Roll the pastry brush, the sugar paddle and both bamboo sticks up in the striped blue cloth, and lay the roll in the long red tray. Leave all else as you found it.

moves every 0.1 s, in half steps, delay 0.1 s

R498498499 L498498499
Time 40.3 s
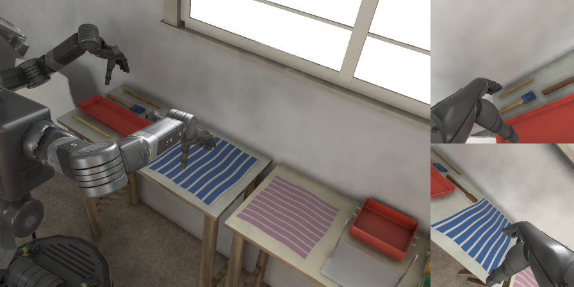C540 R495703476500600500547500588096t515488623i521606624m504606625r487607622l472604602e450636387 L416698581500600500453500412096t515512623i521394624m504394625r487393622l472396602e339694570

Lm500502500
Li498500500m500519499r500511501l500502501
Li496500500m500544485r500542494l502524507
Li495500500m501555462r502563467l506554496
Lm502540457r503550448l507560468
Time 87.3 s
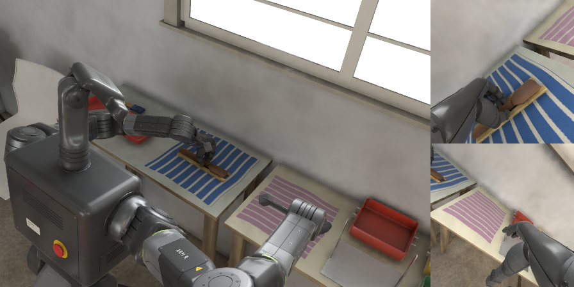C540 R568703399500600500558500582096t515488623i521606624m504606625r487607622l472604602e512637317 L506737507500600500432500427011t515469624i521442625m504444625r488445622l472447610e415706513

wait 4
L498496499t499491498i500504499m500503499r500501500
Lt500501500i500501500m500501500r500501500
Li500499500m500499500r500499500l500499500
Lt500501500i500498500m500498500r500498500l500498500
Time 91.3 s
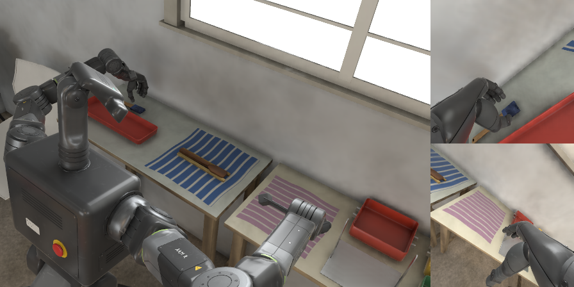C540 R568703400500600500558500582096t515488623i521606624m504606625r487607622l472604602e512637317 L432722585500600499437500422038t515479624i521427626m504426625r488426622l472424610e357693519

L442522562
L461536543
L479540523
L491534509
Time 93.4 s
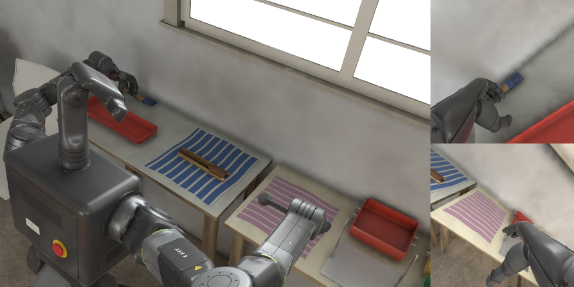C540 R568703400500600500558500582096t515488623i521606624m504606625r487607622l472604602e512637317 L421732597500600499437500422040t515481625i521423626m504430624r488428621l472425609e357695519

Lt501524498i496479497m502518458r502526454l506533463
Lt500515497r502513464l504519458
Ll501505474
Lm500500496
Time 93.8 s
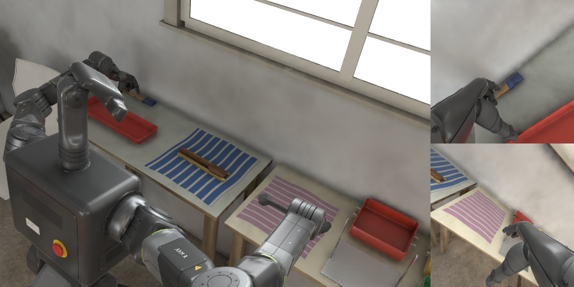C540 R568703400500600500558500582096t515488623i521606624m504606625r487607622l472604602e512637317 L421732597500600500437500422070t515511623i516396624m506457578r490461575l479462573e357695519

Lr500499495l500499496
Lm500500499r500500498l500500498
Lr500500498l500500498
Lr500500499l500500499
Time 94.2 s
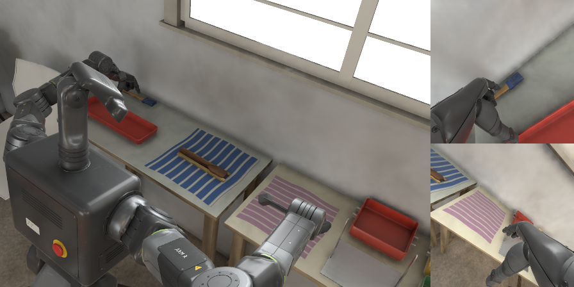C540 R568703400500600500558500582096t515488623i521606624m504606625r487607622l472604602e512637317 L421732597500600499437500422072t515512623i516395624m506457574r490460567l479461561e357695519

Lt500488502i499510502
L502496501503498499500t500483502i499515502
L504496505503496499500t500484501i499515501
L504496509504494497500t500488500i500510500
L507496513505492496500t500495500i500509500
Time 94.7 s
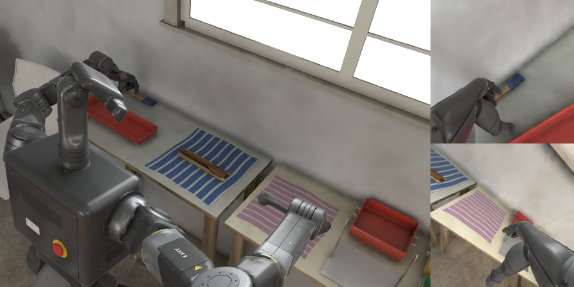C540 R568703400500600500558500582096t515488623i521606624m504606625r487607622l472604602e512637317 L422731598501600501438501421047t515495625i515411626m506457574r490460567l479461560e357695519

L509494516506490497500t500494500i500503500
L513494518506490497500i500503500
L513494523506490497500r500500499l500500499
L513498523t501493500i501507500m500500498r500499498l500500498
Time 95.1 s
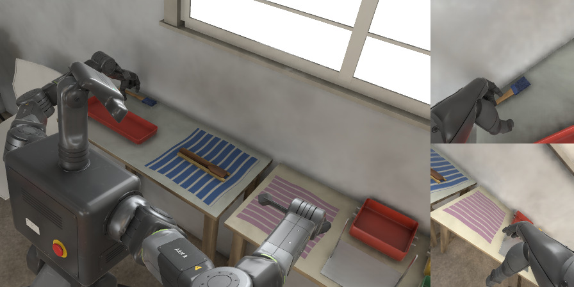C540 R568703400500600500558500582096t515488623i521606624m504606625r487607622l472604602e512637317 L424731601503600505443506418037t515489624i515416626m506457574r490460567l479461560e359695519

L514502525501496498500t500501500i500500499m500499500r500499500l500500499
L515506524t500493499i500507499m500500499r500500499
L513508523t500503500i500498500m500500501r500500501l500500501
L509510516
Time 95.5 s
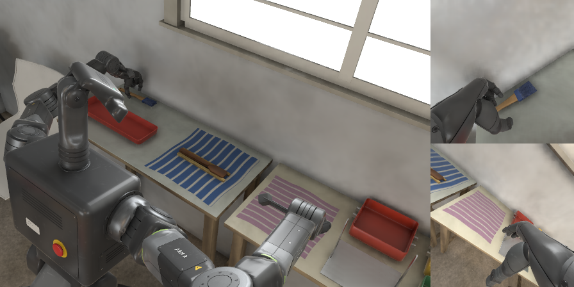C540 R568703400500600500558500582096t515488623i521606624m504606625r487607622l472604602e512637317 L427732606504600505446507416030t515484624i515422625m506456573r490460565l478461559e365695521

L506514510
L503512504
L500510500
hold
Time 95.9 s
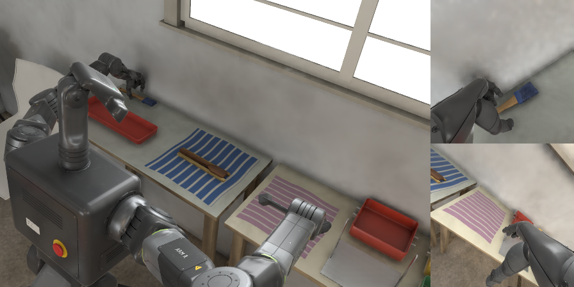C540 R568703400500600500558500582096t515488623i521606624m504606625r487607622l472604602e512637317 L428734608504600505446507416036t515488624i515419626m506456574r490460566l478461560e369696522

L498502499
hold
hold
L501498498
hold
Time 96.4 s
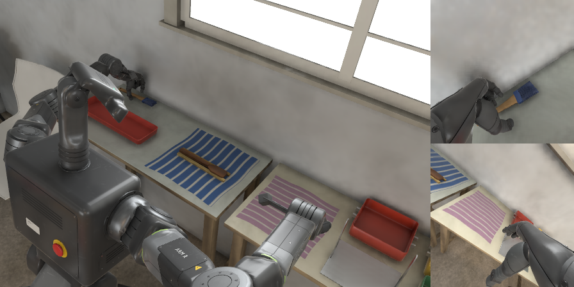C540 R568703400500600500558500582096t515488623i521606624m504606625r487607622l472604602e512637317 L428735608504600506446507416036t515488624i515419626m506456574r490460566l478461560e369696522

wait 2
L498500499
L498502499
L498506499499500502500
L498506499
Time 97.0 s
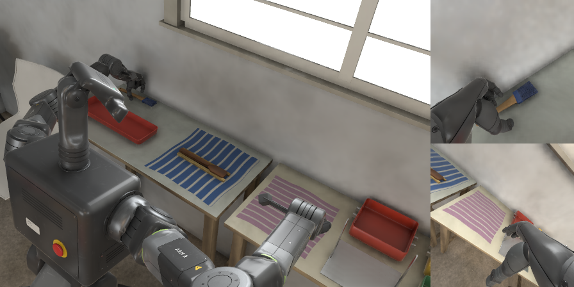C540 R568703400500600500558500582096t515488623i521606624m504606625r487607622l472604602e512637317 L428735608504600506446507416036t515488624i515419626m506456574r490460566l478461560e369697522

L498508499497500501500
L496508500497500501500
L497508501
L497506501499500502500
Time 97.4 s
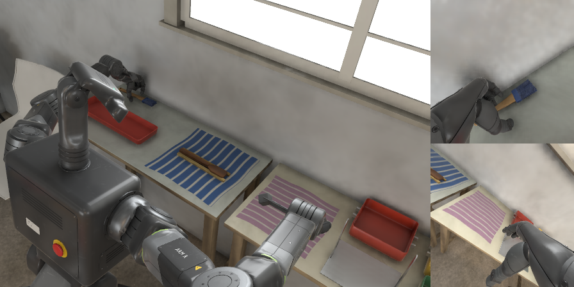C540 R568703400500600500558500582096t515488623i521606624m504606625r487607622l472604602e512637317 L428737608503600504446505416036t515488624i515419626m506456574r490460566l478461560e370697522

L498506499499500502500
L498506499
L498504499497500501500
hold
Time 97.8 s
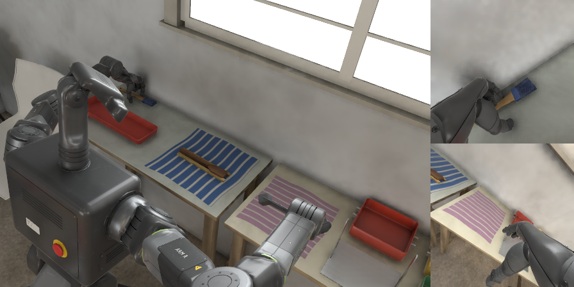C540 R568703400500600500558500582096t515488623i521606624m504606625r487607622l472604602e512637317 L428739608502600503446504416036t515488624i515419626m506456574r490460566l478461560e371697522

L500498500500500500500
hold
hold
hold
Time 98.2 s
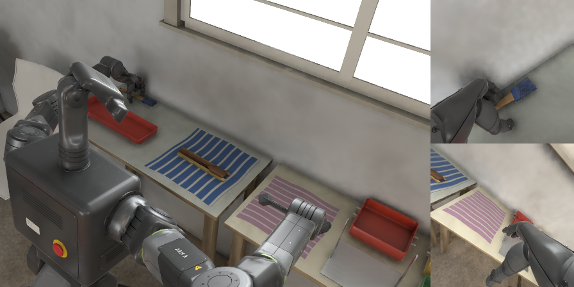C540 R568703400500600500558500582096t515488623i521606624m504606625r487607622l472604602e512637317 L428739608502600503446503416036t515488624i515419626m506456574r490460566l478461560e371697522

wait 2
L499498497t500496500i500503500
Lt500494500i500505500
hold
Lt500496500i500505500
Lt500496500i500505500
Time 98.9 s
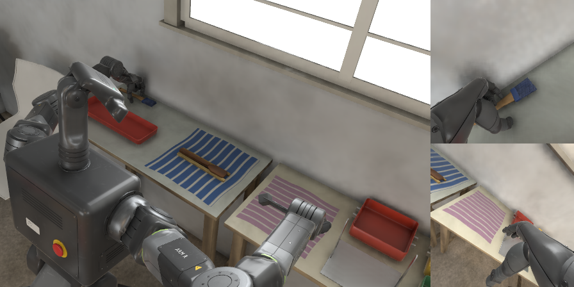C540 R568703400500600500558500582096t515488623i521606624m504606625r487607622l472604602e512637317 L428739608502600503446503416030t515484625i515422626m506456574r490460566l478461560e371697522

Li500505500
Lt500496500i500506500
Lt500496500i500506500
Lt500495500i500506500
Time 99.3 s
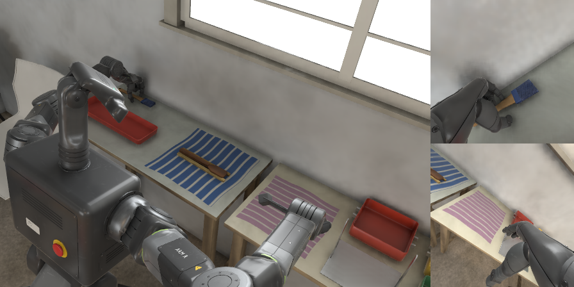C540 R568703400500600500558500582096t515488623i521606624m504606625r487607622l472604602e512637317 L428739608502600503446503416023t516480625i515428626m506456574r490460566l478461560e371697522

Lt500495500i500506500
Lt500495500i500501500
Lt499495500
Lt499495500
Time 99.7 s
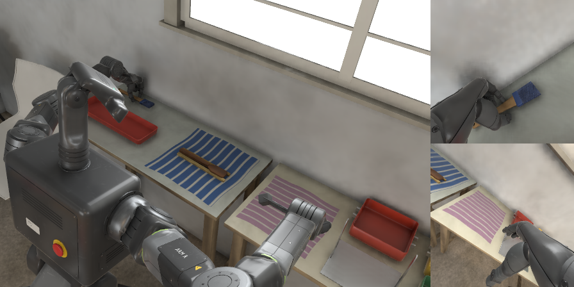C540 R568703400500600500558500582096t515488623i521606624m504606625r487607622l472604602e512637317 L428739608502600503446503416015t516475625i515433626m506456574r490460566l478461560e371697522

Lt500495500
Lt500495500
Lt500494500
Lt500495500
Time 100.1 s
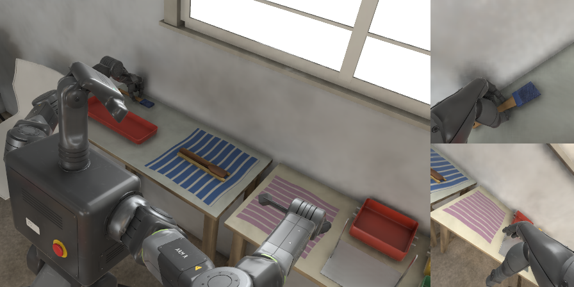C540 R568703400500600500558500582096t515488623i521606624m504606625r487607622l472604602e512637317 L428739608502600503446503416010t515469625i516432626m506456574r490460566l478461560e371697522

Lt500494500
Lt500495498i500507498
Lt501488495i501515496m500500497r500500497l501499498
Lt502481492i503522493
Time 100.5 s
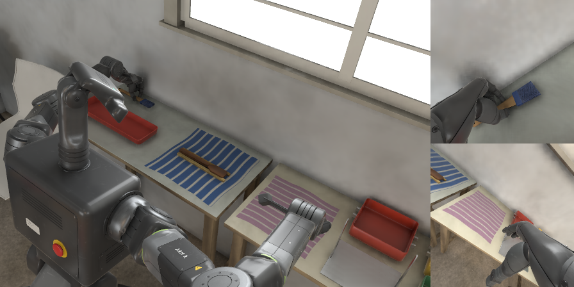C540 R568703400500600500558500582096t515488623i521606624m504606625r487607622l472604602e512637317 L428739608502600503446503416005t515465625i515432626m506456574r490460566l478461560e371697522

Lt502483494i503518495m500500497r500500497l501500497
Lt502489496i502511497m500500497r500500497l500500498
Lt501497499i500503499m500500497l500500498
Li500505498m500500497r499499498l500499498
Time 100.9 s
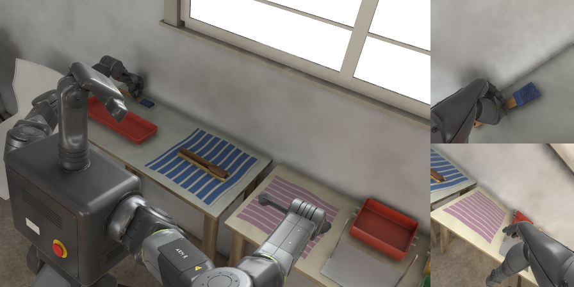C540 R568703399500600500558500582096t515488623i521606624m504606625r487607622l472604602e512637317 L428738608502600503446504416000t515459622i516439624m506456570r491460562l479461557e371697522

L498504499t501496499i501506498r499499498
Lt501495498i501507498
Lt501494498i501508498l500500499
L498500499t501493497i501509497m500500499r500499499
L497496496t501492497i501510497l500500499
L497486496499502502500t502490496i502511496m500499498r500499499
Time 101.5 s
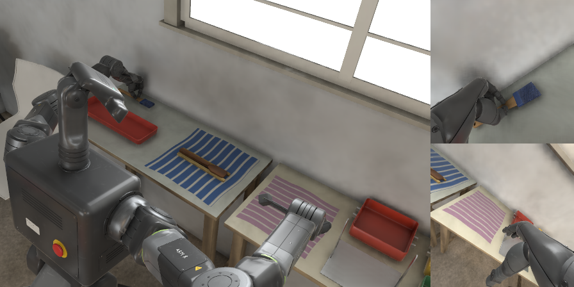C540 R568703399500600500558500582096t515488623i521606624m504606625r487607622l472604602e512637317 L428738608502600503446503416000t515459622i516439624m506456567r490458559l478460554e371697522

L498476495i502512496r500500499l500499499
L503466490497500501500t501488495i502513495r500500498
L505462482t501487495i502514495m500500499l501499499
L508456477t501486494i502515494m500500499r500499498l501500499
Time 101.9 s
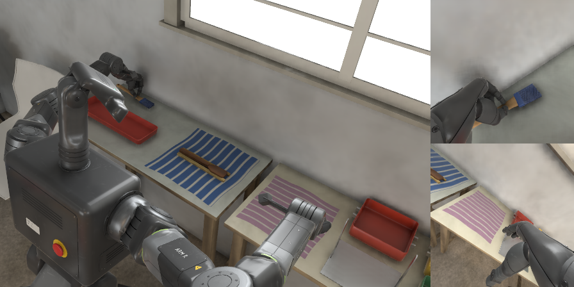C540 R568703400500600500558500582096t515488623i521606624m504606625r487607622l472604602e512637317 L428734607501600502445502416000t516456621i516444623m506455565r490458558l478459553e370696522

L508460472t501489496i502511496m500500498l500500499
L509464471l500500499
L494508506t499505504i499496503m500501510r500502509l501502508
Lt499504503
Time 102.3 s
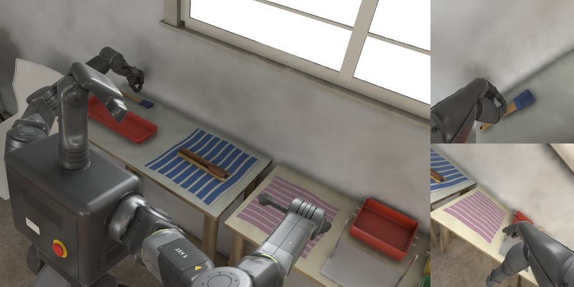C540 R568703400500600500558500582096t515488623i521606624m504606625r487607622l472604602e512637317 L430727602501600502445502416000t516454621i517444623m506455564r490457557l478459552e367694522

L494520515t500502502i500499502
Li500504501
Li500505500
L493500496i501507499
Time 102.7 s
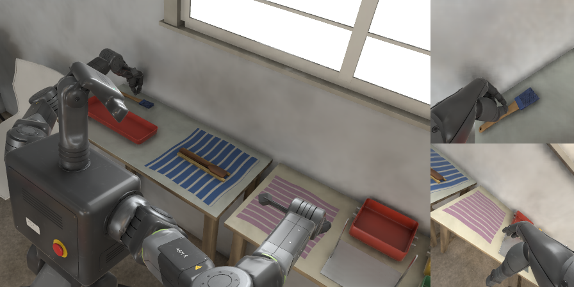C540 R568703400500600500558500582096t515488623i521606624m504606625r487607622l472604602e512637317 L429731605501600501445502416000t515457624i516443626m506456574r490459566l479461560e369694522

L480506491499500502500t500494498i501508497l500500499
L471510491t501486495i503515494m500500497r500500497l500500497
L479506493t502478491i504521490
L490500497m500500497r500500497l500500497
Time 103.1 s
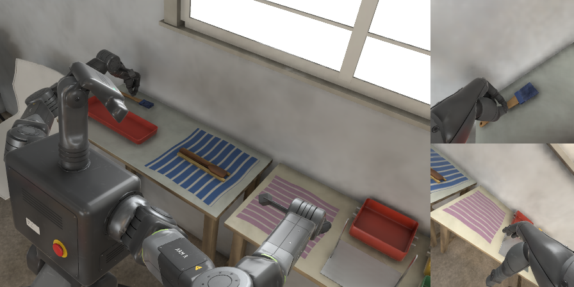C540 R568703400500600500558500582096t515488623i521606624m504606625r487607622l472604602e512637317 L425732604500600501445501416000t515457624i517447625m506456572r490459564l479461558e366695521

Lm500500497r500500497l501500498
Lm500500497l501500498
Li503518492m500500497r500500498l500500498
Lt503485494i502513495
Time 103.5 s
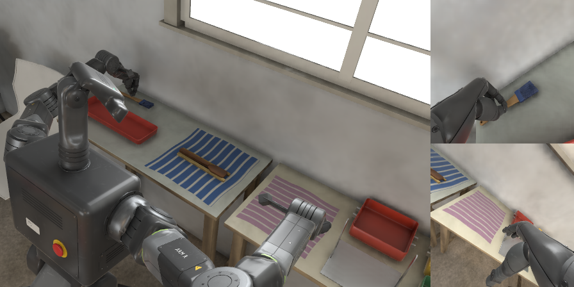C540 R568703400500600500558500582096t515488623i521606624m504606625r487607622l472604602e512637317 L425732604500600501445501416000t514456624i517447625m506456568r490459561l479460555e365695521

Lt501504501i499492502m500500501
Lt499530504i498473503m500500502r500500502l500500501
Lt500551501i497457500m500500506r500499504l500500502
Lt502542500i499459497r500500504
Lt502529495i501474495m500501503r500499503l500500502
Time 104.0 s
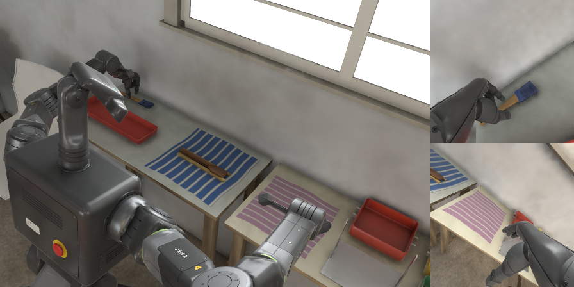C540 R568703400500600500558500582096t515488623i521606624m504606625r487607622l472604602e512637317 L425732604500600501445501416029t514482628i514421629m507456570r490459562l479461555e365695521

Lt500514497m500500502r500500502
Ll500500502
Lr500501501l500500502
hold
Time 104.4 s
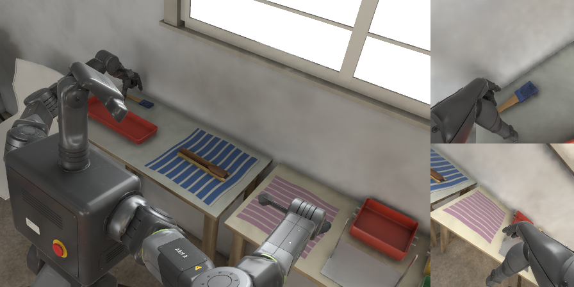C540 R568703400500600500558500582096t515488623i521606624m504606625r487607622l472604602e512637317 L425732604500600501445501416069t515511623i515398625m506457574r490459565l479461558e365695521

hold
hold
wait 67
L500500500498498499500t501494502i500502501
L501500503t500487502i499507501
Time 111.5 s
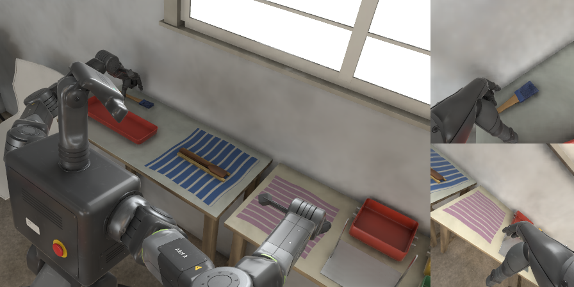C540 R568703400500600500558500582096t515488623i521606624m504606625r487607622l472604602e512637317 L425732604500600501445501416071t515512623i515396624m506456575r490460566l478461559e365695521

L503502506497496501500t500485500i500512501
L502504508t500488497i500512497
L504506509t500491491i500511492
L503506511t501488484i500511485
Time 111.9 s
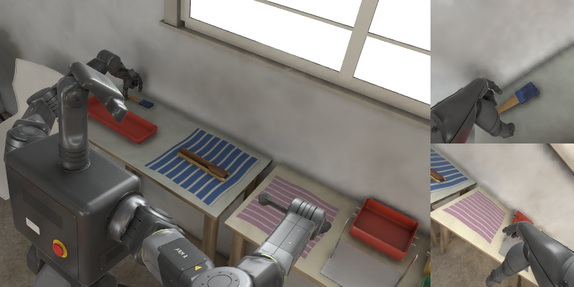C540 R568703400500600500558500582096t515488623i521606624m504606625r487607622l472604602e512637317 L425733605500600499447499415046t515495622i515411624m506456575r490460566l478461559e367695522

L504506509t501491486i501511485
L502508508t501489491i502510491
L502510505t500495498i500499500
L501512503t500495498i500502498m500500499r500500499
